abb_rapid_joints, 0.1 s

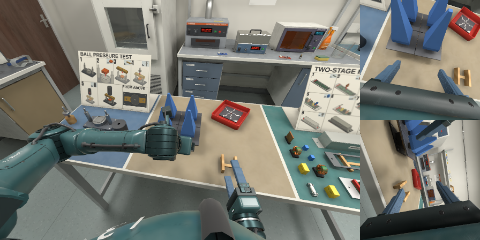R joints -7 39 -58 130 -72 -55 -4, 363 -101 89, 98 19 -4, 4 0 100, 80. L joints 58 32 -75 131 29 -103 83, 417 86 119, 61 0 -79, 0 -100 0, 97. Torso joints 400. Base. Camera 111 15 515, 73 14 -67, 18 -98 0
T_ROB_R: MoveAbsJ [-7.1,39.1,-57.8,130.2,-72.1,-54.9,-4.2], vmax, fine, tool0;
T_ROB_R: g_MoveTo 80.3;
T_ROB_L: MoveAbsJ [58.2,32.5,-75.4,131.2,28.8,-102.8,83.2], vmax, fine, tool0;
T_ROB_L: g_MoveTo 96.5;
Set_torso [400.5];
Set_base [0.0,0.0,0.0];

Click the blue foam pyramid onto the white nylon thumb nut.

T_ROB_L: MoveAbsJ [58.2,35.5,-71.4,133.6,36.4,-104.3,82.0], vmax, fine, tool0;
T_ROB_L: g_MoveTo 100.5;
